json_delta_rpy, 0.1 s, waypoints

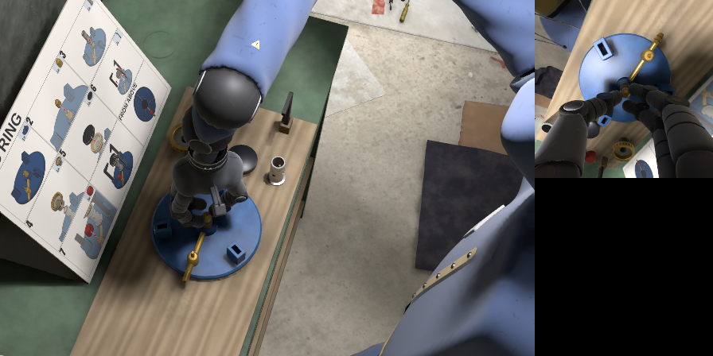R 539 131 75, 0 1 -100, 63 78 1, 4, tips 0 -14 176, 15 17 178, -15 8 176. Camera 103 640 1428, 26 -40 -88, -78 -63 6

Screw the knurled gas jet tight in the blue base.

{"arm": {"position": {"x": 0.4, "y": 0.0, "z": -0.4}, "rotation": {"roll": -0.1, "pitch": -0.1, "yaw": 0.7}, "grip": 0.04, "thumb": {"thumb_x": 0.0, "thumb_y": -2.0, "thumb_z": 0.0}, "index": {"index_x": 0.0, "index_y": 1.5, "index_z": 0.0}, "middle": {"middle_x": 0.0, "middle_y": 2.0, "middle_z": 0.0}}}
